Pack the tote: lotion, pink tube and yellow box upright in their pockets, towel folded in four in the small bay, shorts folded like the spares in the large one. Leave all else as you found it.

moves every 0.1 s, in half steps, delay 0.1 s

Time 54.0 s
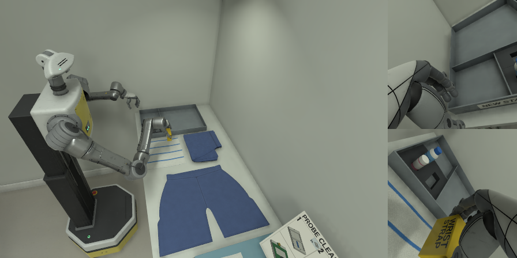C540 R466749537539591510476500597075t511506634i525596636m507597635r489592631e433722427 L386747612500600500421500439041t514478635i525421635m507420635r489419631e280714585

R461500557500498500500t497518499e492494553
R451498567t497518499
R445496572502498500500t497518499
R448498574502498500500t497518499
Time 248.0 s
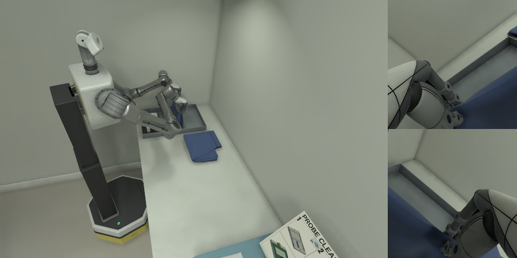C540 R489735591499600499593501537004t515531634i524550634m504552636r488552631e476703494 L475736639498600500404498473004t516467634i526448635m506446637r489448632e375717606

R530506506t504535486 L529506504t504464485
R529508504500502500500t504535486 L529508504t504464485
R527508503t504535486 L527508505t504464485
R523510501t504535486 L523508503t504464485
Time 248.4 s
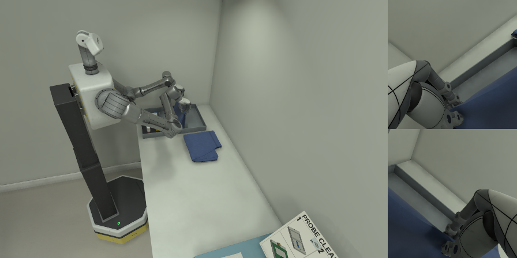C540 R497738593498600499593502536004t515531634i524550634m504552636r488552631e477701495 L483739641498600499404498473004t516467634i526448635m506446637r489448632e382714607

R518508500t504535486 L517508503t504464485
R513506502t504535486 L511506502t504464485
R506502501t504535486 L506502499t504464485
Rt504535486 Lt504464485
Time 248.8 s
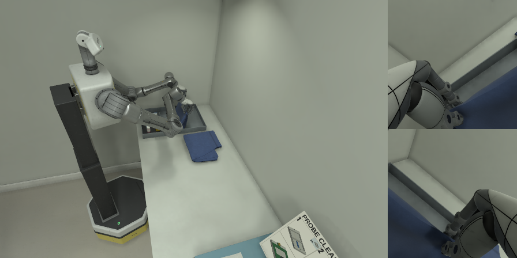C540 R500740593499600499593502536004t515531634i524550634m504552636r488552631e477701495 L486741642498600499404498473004t516467634i526448635m506446637r489448632e384713606

Rt504535486 Lt504464485
Rt504535486 Lt504464485
Rt504535486 Lt504464485
Rt504535486 Lt504464485
R504502497t504535486 L502500500t504464485
R510506498502498498500t504535486 L509506502502500498500t504464485
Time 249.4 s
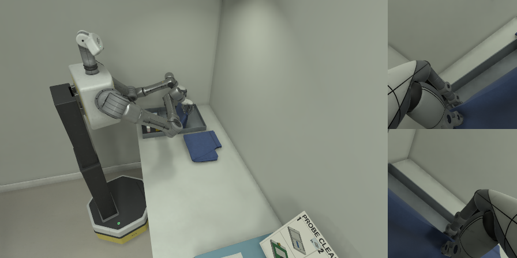C540 R501740594499600499593501536004t515531634i524550634m504552636r488552631e477701495 L487741642498600499404498473004t516467634i526448635m506446637r489448632e384713606

R515512501t504535486 L515512503t504464485
R518518500501498496500t504535486 L519516502501500496500t504464485
R523522503503498493500t504535486 L523520503503500493500t504464485
R527526503503498493500t504535486 L526524505502500491500t504464485
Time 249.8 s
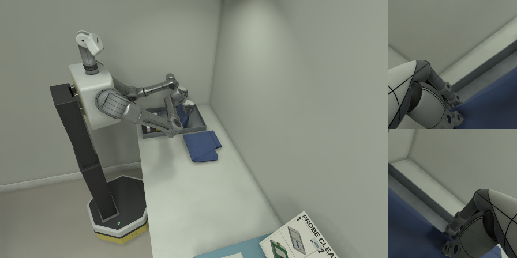C540 R504743594501600500593500538004t515531634i524550634m504552636r488552631e477701495 L490744643500600500404500473004t516467634i526448635m506446637r489448632e386712606

R529528504502498491500t504535486e503496504 L527528505502500491500t504464485
R530530506504498489500t504535486e501496504 L529530504504500489500t504464485
R530530506505498487500t504535486 L532530506505500487500t504464485
R529532504505496487500t504535486 L532532506505498485500t504464485
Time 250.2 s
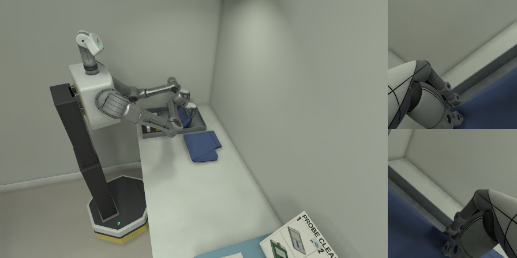C540 R511750596508600502592492539004t515531634i524550634m504552636r488552631e477701495 L497751645507600502404508473004t516467634i526448635m506446637r489448632e389712603

R529534504505496485500t504535486 L530532506505498485500t504464485
R532534506505496485500t504535486 L528530507505500485500t504464485
R530534506505496485500t504535486 L528530507505500485500t504464485
R530532506505496485500t504535486 L530532506505500483500t504464485
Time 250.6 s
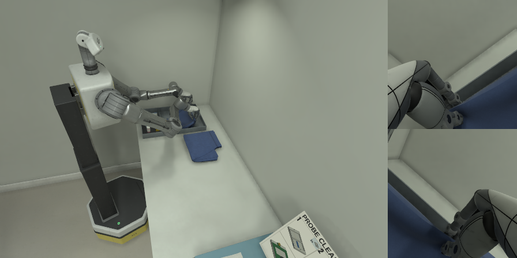C540 R518757598517598504589483541004t515531634i524550634m504552636r488552631e476702496 L504758647516599505405517473004t516467634i526448635m506446637r489448632e392711601

R530532506505496483500t504535486 L532532508507500482500t504464485
R532528506507496482500t504535486 L530530508507500482500t504464485
R527526505505496483500t504535486 L527528505505500483500t504464485
R523524503505496483500t504535486 L523524503505498483500t504464485
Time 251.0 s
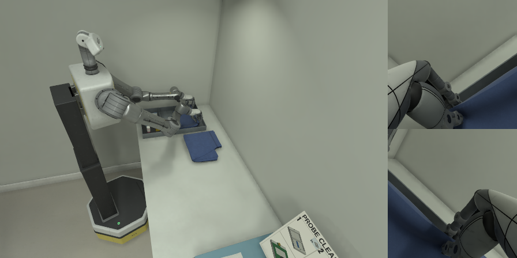C540 R525764600528596508586471543004t515531634i524550634m504553636r488552631e473703499 L511765649528596508408529474004t516467634i526448635m506446637r489448632e397709599

R517522503505498487500t504535486 L517522503505498485500t504464485
R509520502504498489500t504535486 L508520498504500489500t504465485
R502518500502498491500t504535486 L502514498503500493500t504465485
R498514498503500493500t504535486 L498510498503500495500t504465485
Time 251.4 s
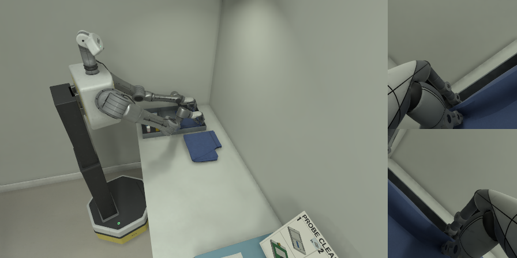C540 R530770601538592511581461544004t515532634i524550634m504553636r488552631e468704503 L516771650538592511412540475004t516466634i526448635m506446637r489448632e403705598

Rt504535486 L495504497501500496500t504465485
R499500496t504534486 Lt504465485
R499498496t504534486 Lt504465485
Rt504534486 Lt504465485
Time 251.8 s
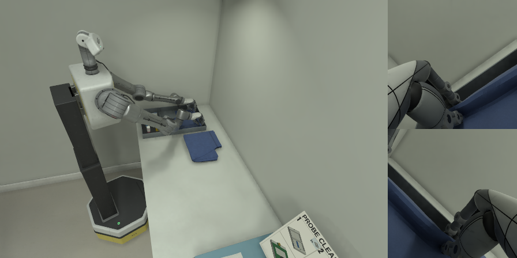C540 R530772601540591512580459543004t515532634i524550634m504553636r488552631e467704504 L516773651540591511413542475004t516466634i526447635m506446637r489448632e404704599

Rt504534486 Lt504465485
Rt504534486 Lt504465485
Rt504534486 Lt504465485
Rt504534486 L493492495t504465485
Rt504534486 Lt504465485
Rt504534486 Lt504465485
Rt504534486 Lt504465485
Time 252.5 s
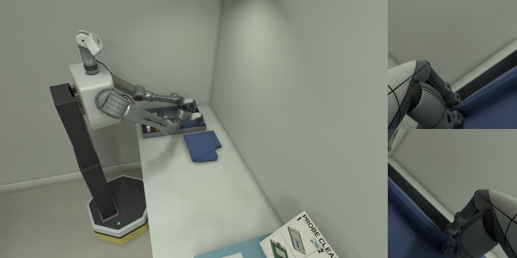C540 R530772601540591512580459543004t515532634i524550634m504553636r488552631e467704504 L516773651540591511413542475004t516466634i526447635m506446637r489448632e403705599

Rt504534486 Lt504465485
R497498496t504533487 L495496495t504466486
R495498495t502526492i498492496m502495496r500504501 L493496493t503474492i496511495m500506495r499496500
R491496494t501510498i501510502m502508499r500515502 L488496492t501491497i499494500m501493497r499485501
R489496494t500499500i500518501m502517499r500516500 L486496493t499503500i499484501m501487499r500483500
R487496495t499495501i500518501m501515499r501510499 L486494493t499506500i499483500m500488498r501489499
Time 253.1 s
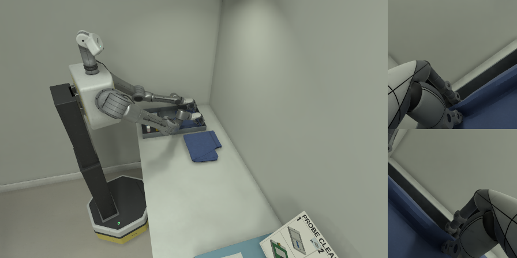C540 R529772601540591512580459543007t516535633i526558636m506560636r488562633e468705503 L515773650540591511413542475007t516464633i526441636m506439636r488438632e401707598

R489496496t499492501i499515498m501512499r500507499 L486494493t499508501i498486498m500488499r500493499
R489494496t499496500i499506499m500504500 L488492492i499495499m500495500
R491490498t500499500i500500499r500503500 L491488494t500501501r500497500
R495486497t500501500e508492500 L493486495i500502500
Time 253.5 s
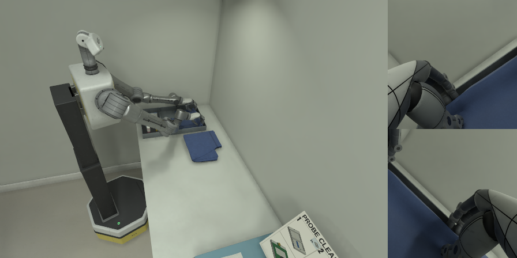C540 R527771600540591512580459543029t515529634i525574635m507573635r488571632e468706502 L513772650540591511413542475028t515471634i524426635m507427635r488429631e398710598

R497478496i500498500m500499500 L497478495t500499500i500502500m500501500
R500472498498500502500 L499472494500500502500
R502464498499500504500 L497462495499500504500
R498456498499498506500 L495454497497500507500
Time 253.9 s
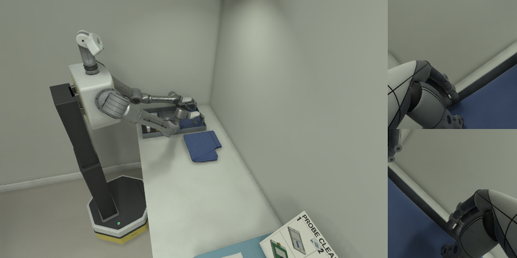C540 R527767600540591511581460543026t515530634i525572635m506572635r489572632e470705500 L512768649540591511412541475026t515470635i525428635m507428635r489428631e396712597

R493450497496500511500 L493448497496500511500
R489444496495500515500 L493442495497500515500
R485440495495500517500e527476492 L487440495495500517500
R482440491494500520500e527474494 L480440494494500520500
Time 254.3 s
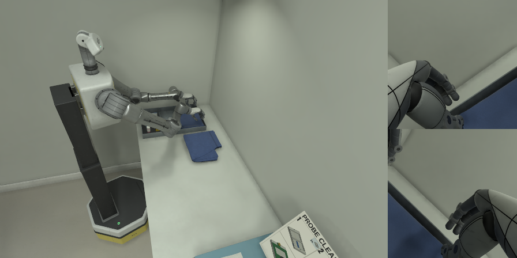C540 R525758600532594510583467544026t515530634i525571635m506572635r489572632e475702497 L511758649532594509409534474026t515470634i525429635m507428635r489428631e394712599

R478442492494500520500e524476499 L478440492494500522500
R476444493494500520500 L476444493494500522500
R478452492494500520500 L478454492494500520500
R480462494493500518500 L480462492495500515500e509478523
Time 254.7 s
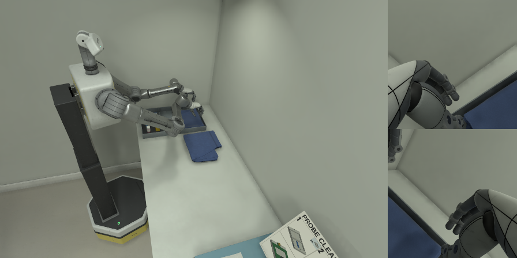C540 R520745598517598506587482546026t515530634i525571635m506572635r489572632e482697494 L505745648516599505405517473026t515470634i525429635m507428635r489428631e394709603

R483472495496500511500 L484470493496502511500
R485480497497500507500 L487480497498502509500
R491488496 L493490497
hold
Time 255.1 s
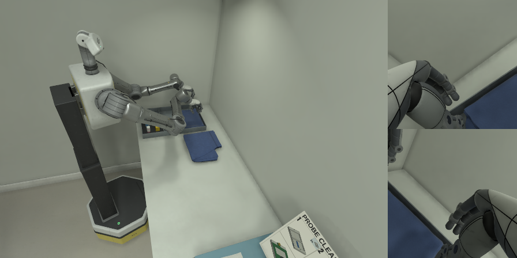C540 R517740598510599503588490546026t515530634i525571635m506572635r489572632e482695494 L502741647509600503404510473026t515470634i525429635m507428635r489428631e393707606

hold
hold
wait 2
L500500498
hold
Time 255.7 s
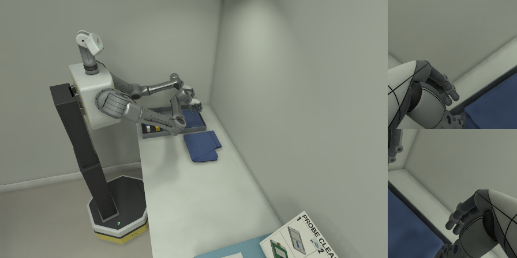C540 R517739598509600503588490546026t515530634i525571635m506572635r489572632e483695495 L502740647509600503404509473026t515470634i525429635m507428635r489428631e394707606

L500500498
hold
hold
hold
R500508498500502500500t500502500i500498500m500497500r500496500 L502506500500500498500t501496500i500502500m500504500r500503500
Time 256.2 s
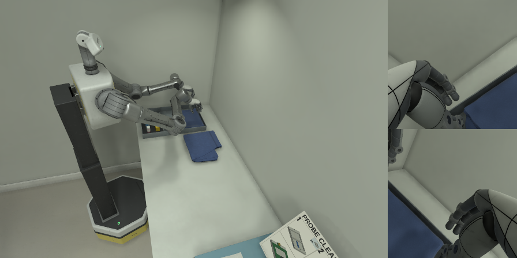C540 R517739598509600503588490546026t515530634i525571635m506572635r489572632e483695495 L502741647509600503404509473026t515470634i525429635m507428635r489428631e394707606

R504518499502502498500t501504500i500495500m500496500r500494500 L504516501501500496500t501495500i500504500m500505500r500505500
R506526499503502495500t501504500i500492500m500495500r500494500 L506526501503500495500t501495500i500504500m500505500r500505500
R506532499503502493500t501504500i500496500m500495500r500495500 L506532499503500493500t501495500i500504500m500506500r500505500
R508538498502504491500t501503500i500496500m500495500 L508540500502500491500t501496500i500504500r500505500
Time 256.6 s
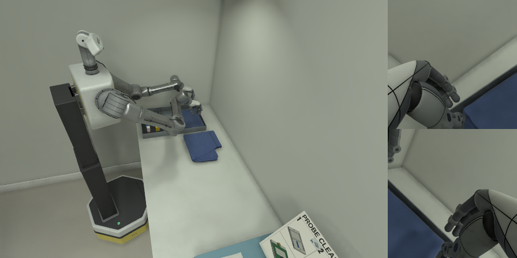C540 R518744598511599504589488545017t516534634i525565635m506567635r489566632e481697495 L504745648511599503404512473016t516465634i525433635m507434636r489433631e394707605

R510544498504504491500t501503500r500498500 L509546502502500491500i500504500
R512548500504504491500i500499500m500499500 L509546502502500491500t500494498i500503499m500502499
R514548499504504491500t501510497i499495498m500497499e482510514 L509546504504498489500t500499500i500501500m500500499
R514546499504504491500t500501500i500499500m500499500e483508516 L509546504504498489500i500501500
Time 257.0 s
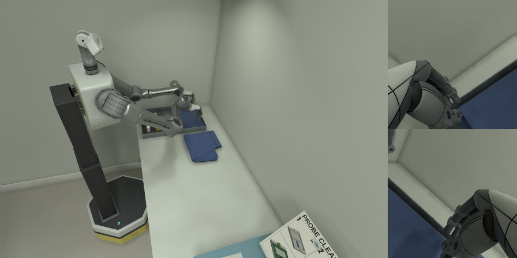C540 R521755598519598505589481541007t517539633i524562635m506563635r489563632e477701496 L507757649519598505406519473006t517459634i525437635m507438635r489437631e394709602

R512546500504504491500t500503499i500499500m500499500e477510519 L509546502504500491500m500499501
R510548500504506491500t500508498i500496499m500498499e472512524 L509546502502500491500t500501500
R510548500504506491500t499497500i500501500m500501500e471510526 L511546502502500491500
R511546502505504493500t499501500i500499500m500499500 L513546502502500491500
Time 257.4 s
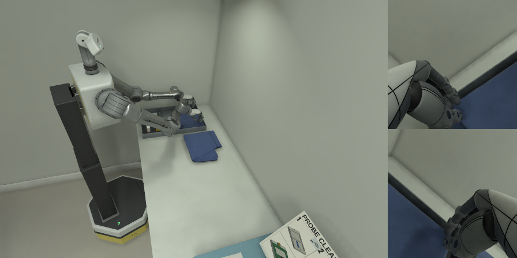C540 R524765599524597507589475538000t518545632i524559634m506561634r489563632e473703499 L509766650524597506407525473008t517461634i525438635m507437636r489437631e396709600

R513542503503504493500t499494502i500504501m500502501 L513542502503500493500
R513536502503502495500 L513534502503500495500
R510530500503500495500 L508526500
R507522496 L504518497
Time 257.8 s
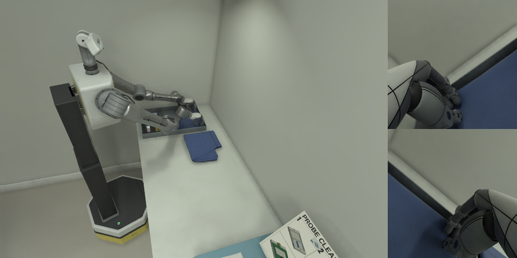C540 R527774600528596508589471535008t517539634i524563635m506562635r489563632e467704505 L513775651528596508408529474008t517462634i525438635m507437636r489437631e404704599

R502514498 L499512496
R500506498
hold
L495504495500500500500t499504502
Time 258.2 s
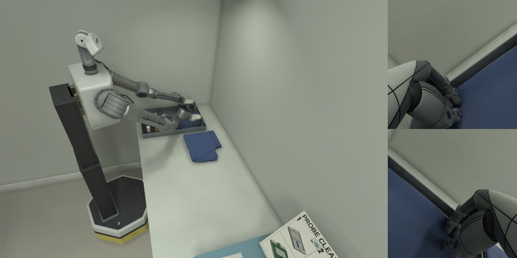C540 R528776600529595509588470535007t517540634i524563635m506563635r489563632e464704508 L513777651528595508408530474005t517458633i525438635m507437636r489437631e411697599

Rt500498501 Lt499505502
hold
Lt499506502
Rt499497501 L493506493t499507502
hold
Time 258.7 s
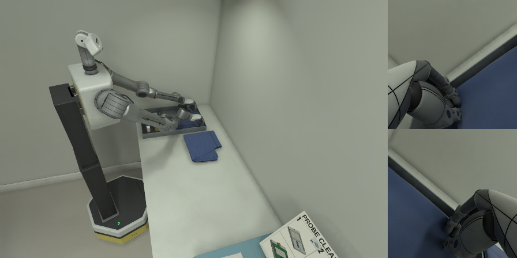C540 R528776600529595509588470535008t517540634i524563635m506563635r489563632e464704508 L514777652529595509408530474005t517459634i525438635m507437636r489437631e412696599

Lt499508502
hold
R502492498 L492496491t498509502
R499480496t499497501 L490484492
R497466496 L488466492
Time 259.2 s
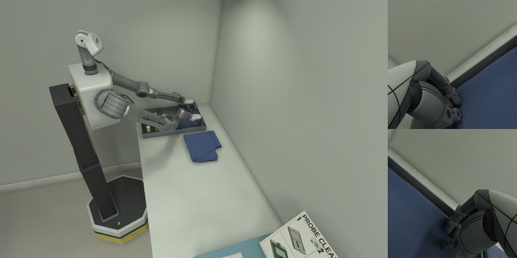C540 R528776600529595509589470535008t517539634i524563635m506563635r489563632e465704507 L514776651528595508408530474007t517460634i525438635m507437636r489437631e410698599

R493452495500500500500t500498500 L486448493t499506501
R488438492498498502500t500501499e532486477 L482434489498500502500t500500499
R484428491497496507500e538482474 L478426490497500507500t501496499
R480424492496494509500e536482478 L476424491498500509500t501495499
